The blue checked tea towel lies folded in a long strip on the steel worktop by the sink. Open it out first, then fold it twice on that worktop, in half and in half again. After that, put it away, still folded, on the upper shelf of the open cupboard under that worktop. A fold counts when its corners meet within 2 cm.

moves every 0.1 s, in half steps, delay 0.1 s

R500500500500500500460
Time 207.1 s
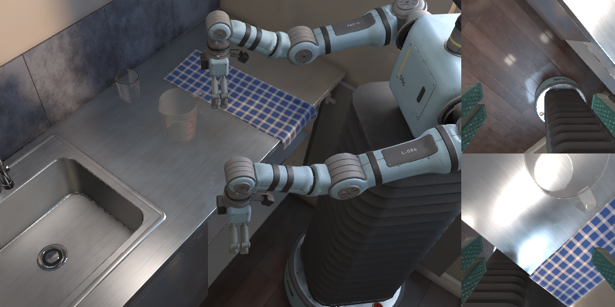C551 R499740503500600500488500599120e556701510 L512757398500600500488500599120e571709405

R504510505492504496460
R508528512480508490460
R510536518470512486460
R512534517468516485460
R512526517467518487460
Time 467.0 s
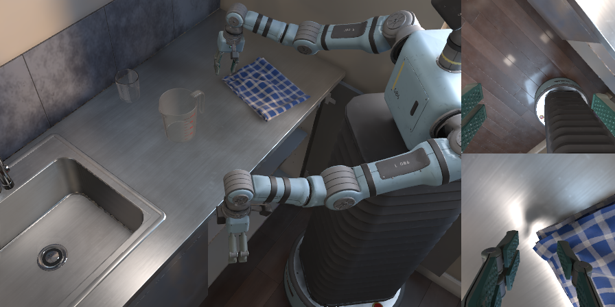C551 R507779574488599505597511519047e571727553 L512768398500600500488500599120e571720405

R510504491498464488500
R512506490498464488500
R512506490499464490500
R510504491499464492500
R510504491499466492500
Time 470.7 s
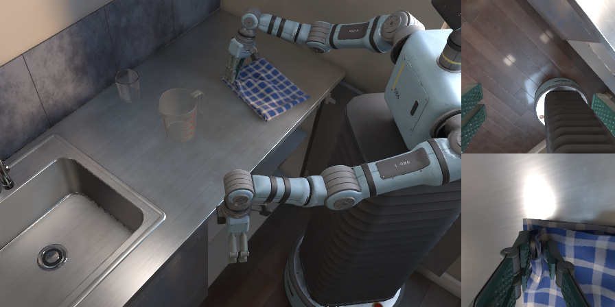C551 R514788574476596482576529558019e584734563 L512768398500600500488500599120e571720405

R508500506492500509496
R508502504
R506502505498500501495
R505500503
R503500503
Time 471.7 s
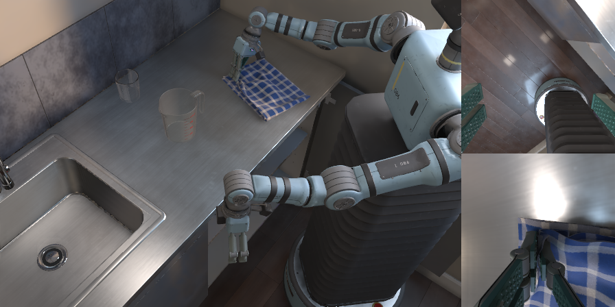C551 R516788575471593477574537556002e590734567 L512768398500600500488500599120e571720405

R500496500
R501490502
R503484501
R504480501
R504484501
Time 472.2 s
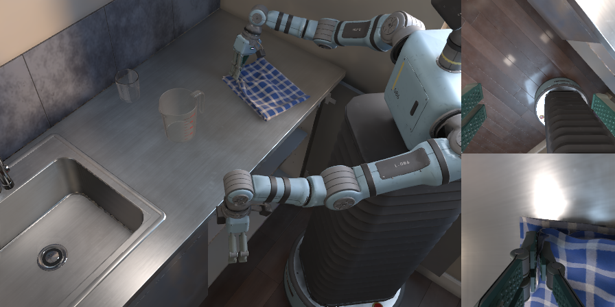C551 R517786576471593478574537556002e590734568 L512768398500600500488500599120e571720405

R503490501
hold
hold
hold
R504480501504500501500
R509460501511500501500
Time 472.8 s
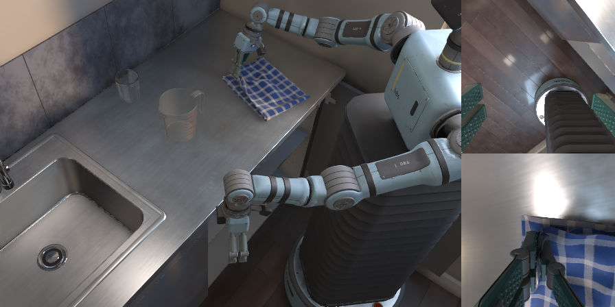C551 R517784576471593477574537556002e591733569 L512768398500600500488500599120e571720405

R511448503514502498500
R513446507513502496500
R509450508513502496500
R505460509511502496500
R499482509509502495500
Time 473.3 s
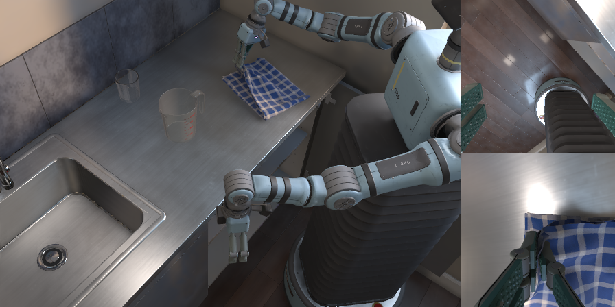C551 R519772577472595489575529559002e593731573 L512768398500600500488500599120e571720405

R494506508505500494500
R491526505503500495500
R489536504503500495500
R487542500500500494500
R487540498500498494500
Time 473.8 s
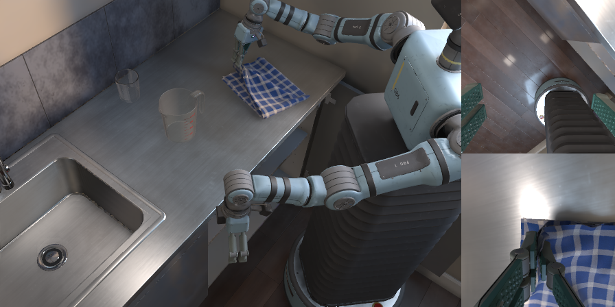C551 R518774579476597493577523560002e589731569 L512768398500600500488500599120e571720405

R489538497
R492532496499500498500
R497520497
hold
hold
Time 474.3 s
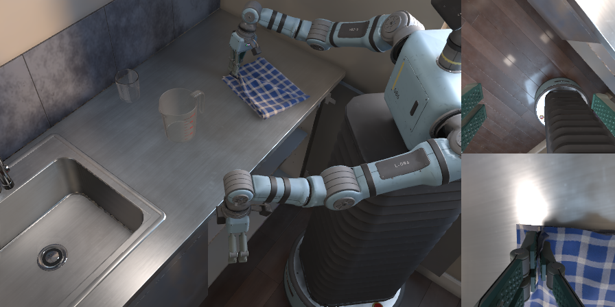C551 R515783578480598491577521560002e584732564 L512768398500600500488500599120e571720405

hold
hold
R496508501505498488500
R494518500508498479500
R494522495512500477500
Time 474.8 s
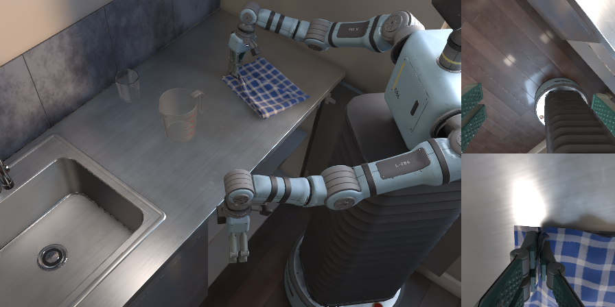C551 R515785579485599492578517561002e581732562 L512768398500600500488500599120e571720405

R494520495514500483510
R497512497510500491507
R499504496506500498515
R496500495499500504500
R494498494495500506522
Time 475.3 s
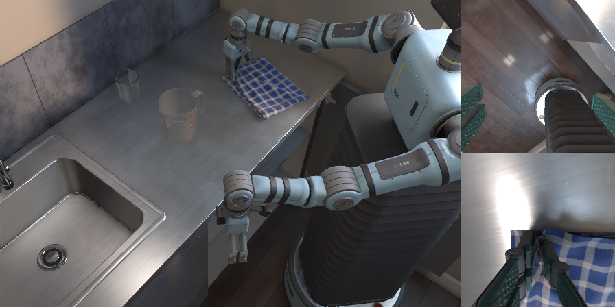C551 R514788577495600498579505562015e572727555 L512768398500600500488500599120e571720405

R489494493494500506500
R487492492494500508500
R486490490
R486490488
R483492486499500503500
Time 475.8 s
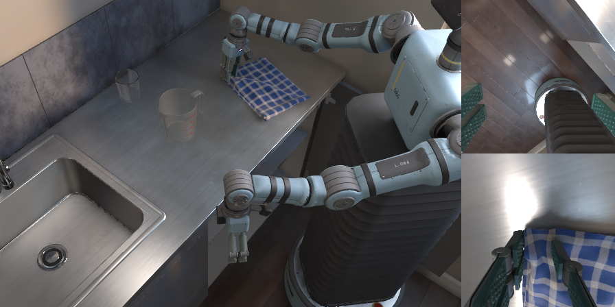C551 R511786575490599494578512561032e573728556 L512768398500600500488500599120e571720405

R483494485
R481498485499500503500
R481502487
R483502486499500503500
R486500488497500503500
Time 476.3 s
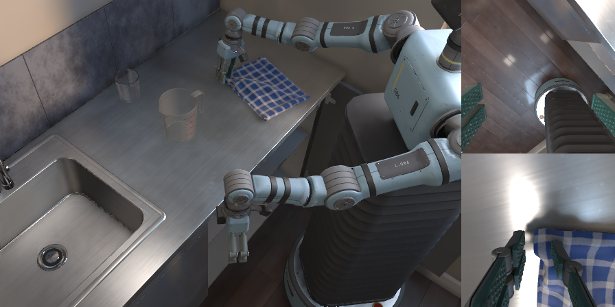C551 R506786571488599493578514561032e569724552 L512768398500600500488500599120e571720405

R492500494
hold
R500500500
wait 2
R500490500
R500478500
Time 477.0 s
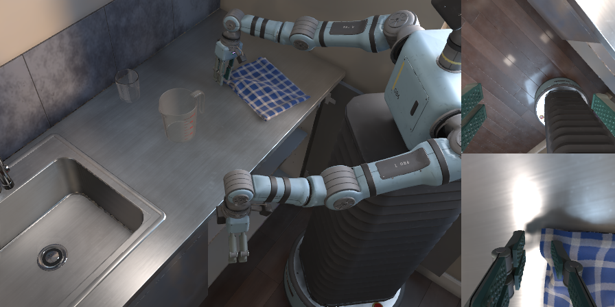C551 R505786570487599492578515561032e567722551 L512768398500600500488500599120e571720405

R499464503503502501500
R497458505506502500500
R492458513511500501500
R483462520513500500500
R488478514510502499500
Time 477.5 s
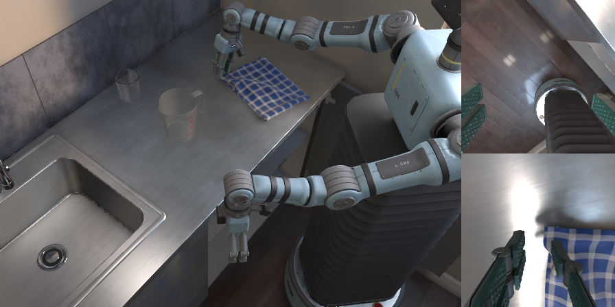C551 R504777572486599497578513561032e568723552 L512768398500600500488500599120e571720405

R495492504
hold
R500500500
hold
R500500500500502500540
R501504491498514501540
